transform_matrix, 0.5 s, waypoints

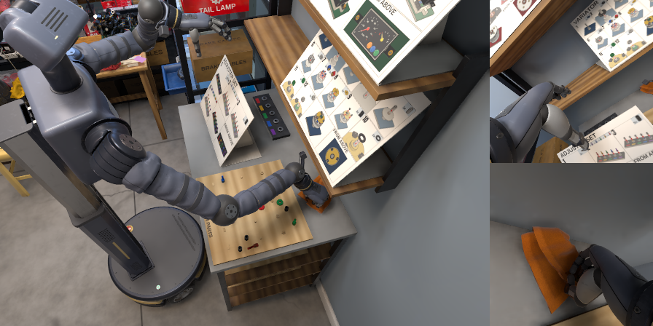R 638 -446 5, 3 2 -100, 65 -76 0, 0, tips 18 37 106, 19 54 108, 7 44 67, -10 41 60, -21 41 54. L 511 45 491, 38 -15 -91, -85 34 -41, 96, tips 15 12 123, 21 -106 124, 4 -106 125, -13 -107 122, -28 -104 102. Base. Camera 74 -769 1082, 33 48 -81, 82 -57 -1
right matrix: 0.764 0.645 0.026 0.638 0.645 -0.764 0.022 -0.446 0.034 0.000 -0.999 0.005; gripper: 0.000; thumb: 0.018 0.037 0.106; index: 0.019 0.054 0.108; middle: 0.007 0.044 0.067; ring: -0.010 0.041 0.060; little: -0.021 0.041 0.054
left matrix: -0.373 -0.848 0.377 0.511 -0.928 0.339 -0.155 0.045 0.004 -0.407 -0.913 0.491; gripper: 0.096; thumb: 0.015 0.012 0.123; index: 0.021 -0.106 0.124; middle: 0.004 -0.106 0.125; ring: -0.013 -0.107 0.122; little: -0.028 -0.104 0.102
base: 0.000 0.000 0.000

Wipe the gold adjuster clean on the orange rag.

right matrix: 0.764 0.645 0.025 0.642 0.645 -0.764 0.020 -0.450 0.032 0.001 -0.999 -0.001; gripper: 0.001; thumb: 0.018 0.038 0.105; index: 0.019 0.052 0.107; ring: -0.010 0.042 0.060
